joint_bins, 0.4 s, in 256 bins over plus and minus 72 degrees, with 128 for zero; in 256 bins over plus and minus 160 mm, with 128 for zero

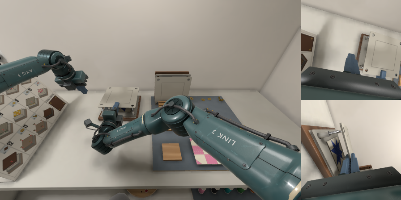R joints 78 -13 -126 60 5 -89 35, 622 42 85, 97 -24 0, 0 0 100, 4. L joints 92 25 -96 51 -86 62 14, 699 188 140, 39 -17 -90, -23 -97 9, 0. Torso joints 336. Base. Head -12 38. Camera 114 -17 497, 77 -16 -61, -20 -98 0

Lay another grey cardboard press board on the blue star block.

124 129 132 125 122 129 125 0 128 128 128 128 128 129 128 0 126 128 128 128 128 128
